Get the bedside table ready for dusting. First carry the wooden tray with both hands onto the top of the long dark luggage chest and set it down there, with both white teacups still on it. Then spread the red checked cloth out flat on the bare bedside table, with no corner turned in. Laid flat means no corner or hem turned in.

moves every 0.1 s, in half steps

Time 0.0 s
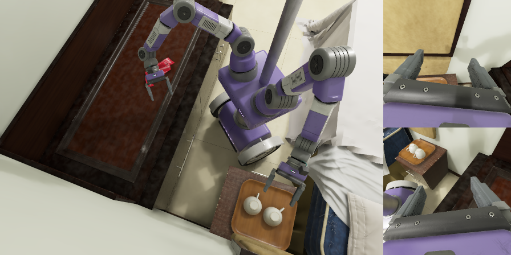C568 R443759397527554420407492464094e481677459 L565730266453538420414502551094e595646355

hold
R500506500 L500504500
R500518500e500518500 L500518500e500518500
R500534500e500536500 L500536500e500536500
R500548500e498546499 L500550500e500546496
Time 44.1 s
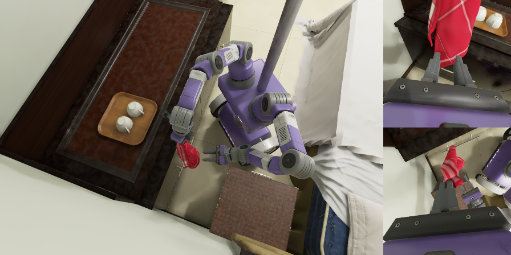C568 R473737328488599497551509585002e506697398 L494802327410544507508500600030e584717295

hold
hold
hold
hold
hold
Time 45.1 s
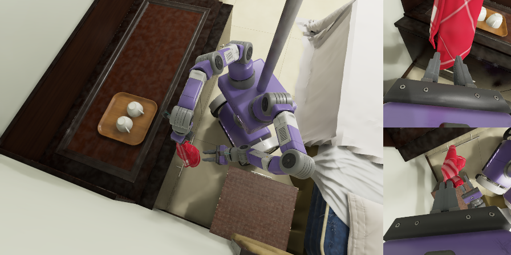C568 R473737328488599497551509585002e506697398 L494802327410544507508500600030e584717295

hold
hold
hold
hold
hold
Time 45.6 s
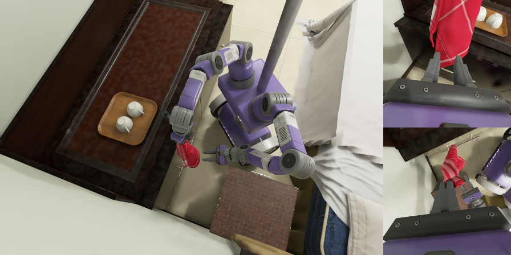C568 R473737328488599497551509585002e506697398 L494802327410544507508500600030e584717295

hold
hold
hold
hold
hold
hold
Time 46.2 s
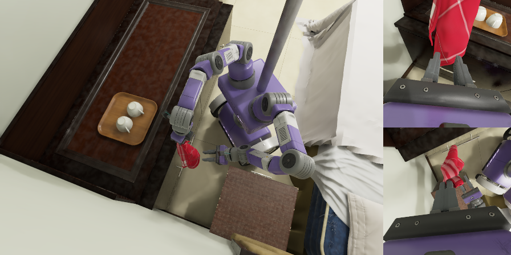C568 R473737328488599497551509585002e506697398 L494802327410544507508500600030e584717295

R500500500502494501500 L500502496
R500500500502486501500 L499504491501500498500
R502500501503476499500 L497508486
R500500500504470500500 L497510481499500497500
R500500500504464501500 L496512477500498496500
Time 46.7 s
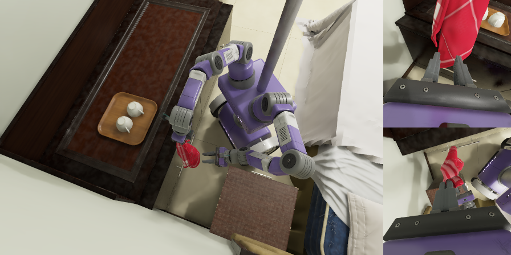C568 R473737329489599498537506593002e506697397 L494804324411545507508500600030e584718295

R500500500504460501500 L496512473500498496500
R499498502504460501500 L497510475500500496500
R501500498504466501500 L496510477500500496500
R501500498504474501500 L498508484
R500500500502484501500 L499504491
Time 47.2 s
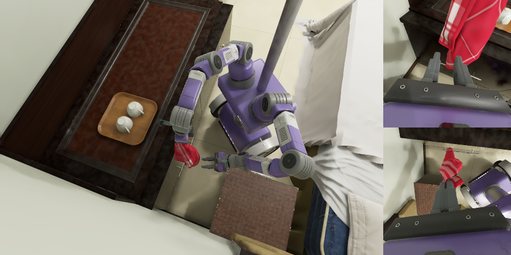C568 R473737328488599497505503600002e505697398 L493806318413548507508500600030e585718295

R500500500502492501500 L500502496
hold
hold
hold
hold
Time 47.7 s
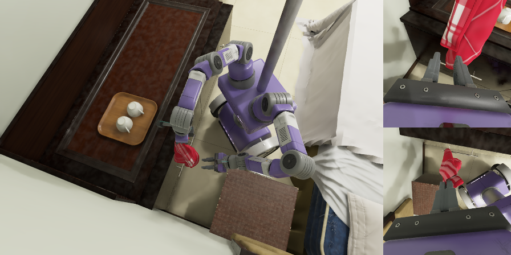C568 R473737328488599498501502600002e505698398 L493807317413548507508500600030e585718295

hold
hold
hold
hold
hold
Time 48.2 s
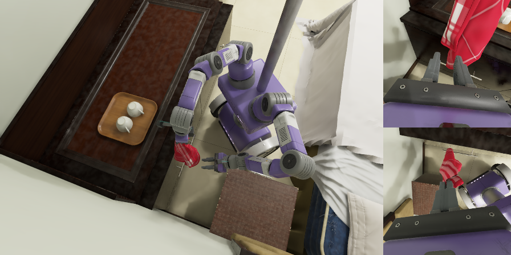C568 R473737328488599498501502600002e505698398 L493807317413548507508500600030e585718295

hold
hold
hold
hold
hold
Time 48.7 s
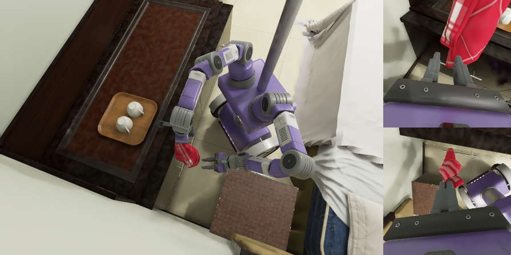C568 R473737328488599498501502600002e505698398 L493807317413548507508500600030e585718295

hold
hold
hold
hold
hold
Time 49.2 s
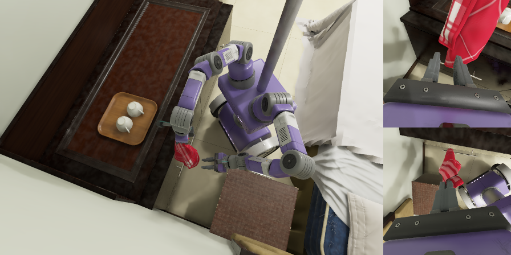C568 R473737328488599498501502600002e505698398 L493807317413548507508500600030e585718295

hold
hold
hold
hold
hold
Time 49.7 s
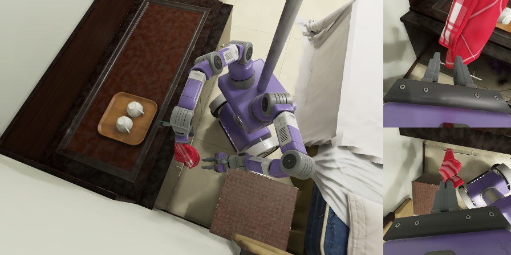C568 R473737328488599498501502600002e505698398 L493807317413548507508500600030e585718295

hold
hold
hold
hold
hold
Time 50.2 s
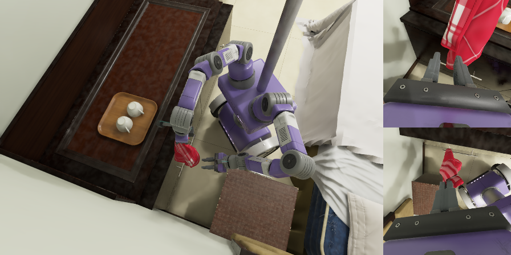C568 R473737328488599498501502600002e505698398 L493807317413548507508500600030e585718295

hold
hold
hold
R500500500498504499500 L499498504500494500500
R500500500498508499500 L497498507499488502500
R500500500498514499500 L496498511499482504500
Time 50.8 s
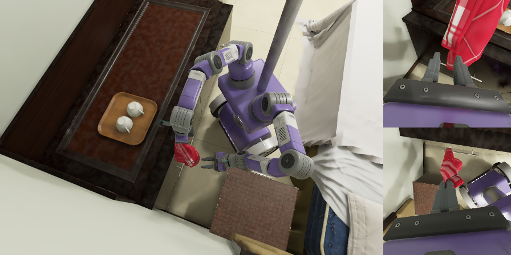C568 R473737329488599497505503600002e505697398 L492806318412548503503500600030e583718295

R500500500498522499500 L497498514500474504500
R500500500498524499500 L497498518500470504500e464524494
R500500500498522499500 L495500517499472504500e467532491
R500500500498518499500 L497500512499478504500
R500500500498512499500 L499500508499484502500
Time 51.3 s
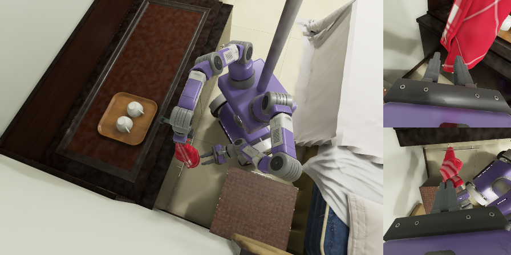C568 R473737328488599498524505597002e505697397 L491806322412544481479500598030e574724294

R500498500498506499500
hold
R500500500
hold
hold
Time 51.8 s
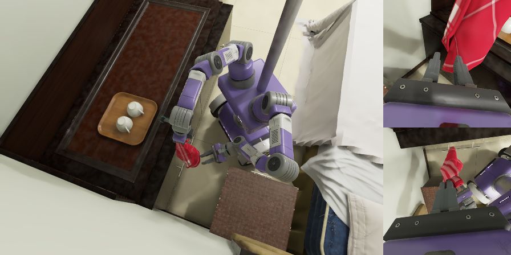C568 R473737329489599497527506596002e505697398 L491806322413544479476500597030e572725294

hold
hold
hold
hold
hold
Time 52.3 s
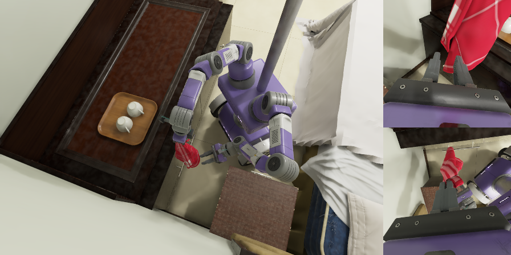C568 R473737328489599497526506596002e505697398 L491806322413544479476500597030e572725294

hold
hold
hold
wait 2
L493502497
L486504492
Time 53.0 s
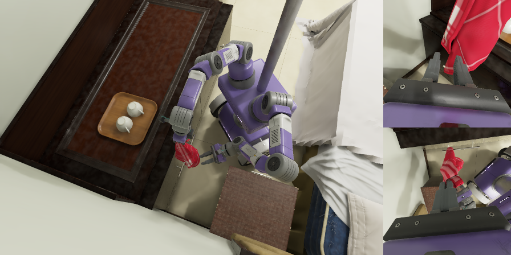C568 R473737328489599497526506596002e505697398 L490806322413544478476500597030e572725294

L477508487
L472508484
L468506487
L468504489
L470502488
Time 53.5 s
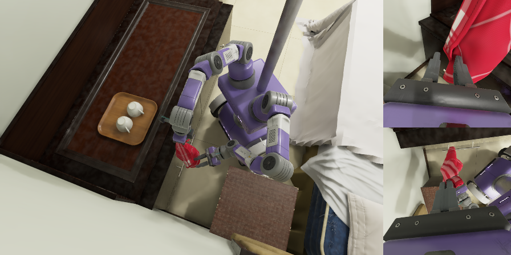C568 R473737328489599497526506596002e505697398 L482808318413544479476500597030e568726294

L473500487
L478500489
L484500491e498504499
hold
L499500497
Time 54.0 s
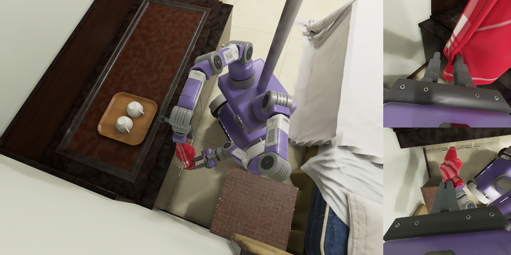C568 R473737328489599497526506596002e505697398 L478808316413544479476500597030e566726294

hold
L500500500500500500470
L500500500
hold
hold
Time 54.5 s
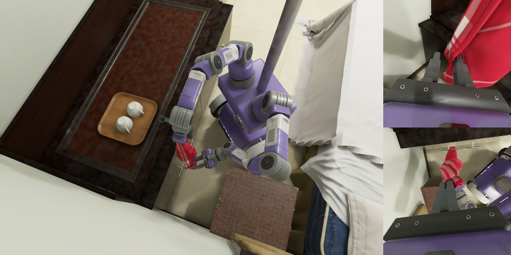C568 R473737328489599497526506596002e505697398 L478808316413544479476500597025e566726294

hold
hold
hold
hold
hold
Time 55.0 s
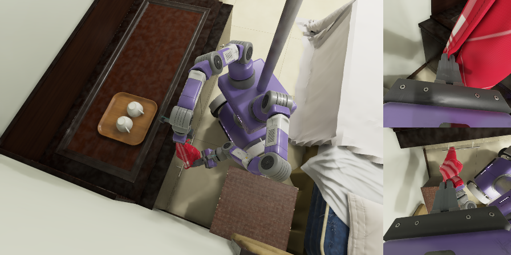C568 R473737328489599497526506596002e505697398 L478808316413544479476500597002e566726294

hold
L501498496
L504494491
L509490484
L511486478
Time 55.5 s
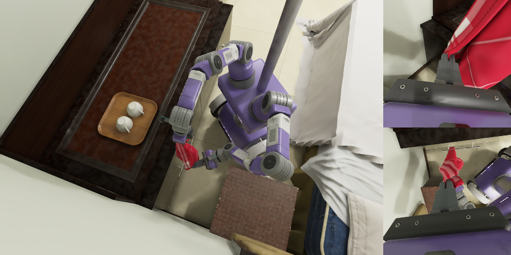C568 R473737328489599497526506596002e505697398 L479806314413544479476500597002e567724294

L511484478
L509486482
L507492488
L502498494
hold
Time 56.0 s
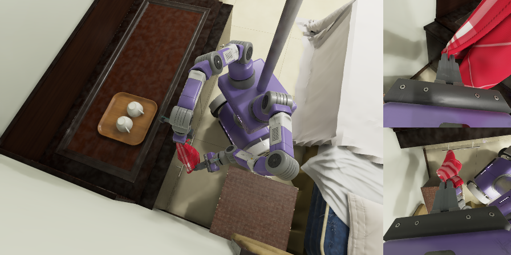C568 R473737328489599497526506596002e505697398 L481804310413544479476500597002e571720295

hold
hold
hold
hold
hold
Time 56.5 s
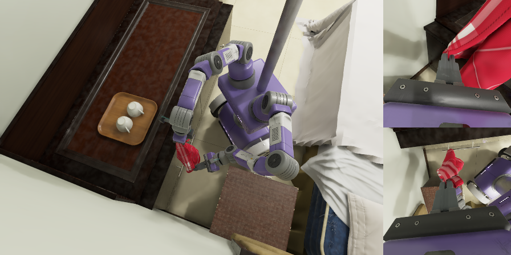C568 R473737328489599497526506596002e505697398 L481804310413544479476500597002e571720295

hold
hold
hold
hold
hold
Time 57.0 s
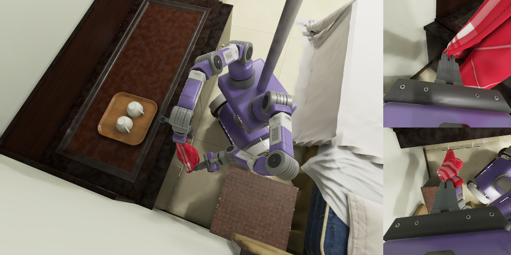C568 R473737328489599497526506596002e505697398 L481804310413544479476500597002e571721295

hold
hold
hold
hold
hold
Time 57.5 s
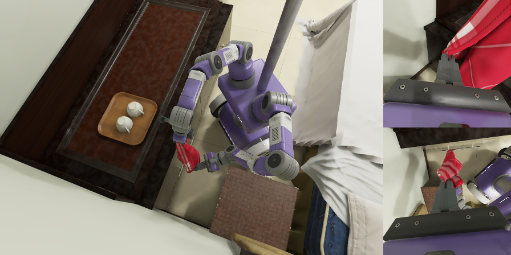C568 R473737328489599497526506596002e505697398 L481804310413544479476500597002e571721295

hold
hold
hold
hold
hold
